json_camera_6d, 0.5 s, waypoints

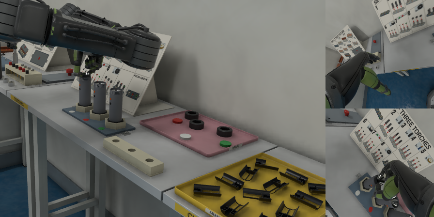R -255 -104 1249, -8 95 29, 46 -22 86, 17, tips 17 25 107, 17 68 108, 6 45 65, -10 42 58, -21 41 53. L -566 -212 1317, -6 95 30, -46 24 -85, 96, tips 15 12 123, 21 -106 124, 4 -106 125, -13 -107 122, -28 -104 102. Base. Camera 422, 7 -95 -31
{"right": {"position": [-0.255, -0.104, 1.249], "rotation": [-0.886, -0.198, 0.419, 0.457, -0.223, 0.861], "gripper": 0.017, "thumb": [0.017, 0.025, 0.107], "index": [0.017, 0.068, 0.108], "middle": [0.006, 0.045, 0.065], "ring": [-0.010, 0.042, 0.058], "little": [-0.021, 0.041, 0.053]}, "left": {"position": [-0.566, -0.212, 1.317], "rotation": [0.885, 0.194, -0.424, -0.462, 0.242, -0.853], "gripper": 0.096, "thumb": [0.015, 0.012, 0.123], "index": [0.021, -0.106, 0.124], "middle": [0.004, -0.106, 0.125], "ring": [-0.013, -0.107, 0.122], "little": [-0.028, -0.104, 0.102]}, "base": [0.000, 0.000, 0.000]}

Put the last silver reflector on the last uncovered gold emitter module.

{"right": {"position": [-0.255, -0.104, 1.249], "rotation": [-0.886, -0.198, 0.420, 0.457, -0.223, 0.861], "gripper": 0.023, "thumb": [0.017, 0.021, 0.107], "index": [0.017, 0.072, 0.108], "middle": [0.006, 0.044, 0.067], "ring": [-0.010, 0.042, 0.058], "little": [-0.022, 0.041, 0.052]}, "left": {"position": [-0.566, -0.212, 1.317], "rotation": [0.885, 0.196, -0.423, -0.462, 0.242, -0.853], "gripper": 0.096, "thumb": [0.015, 0.012, 0.123], "index": [0.021, -0.106, 0.124], "middle": [0.004, -0.106, 0.125], "ring": [-0.013, -0.107, 0.122], "little": [-0.028, -0.104, 0.102]}, "base": [0.000, 0.000, 0.000]}
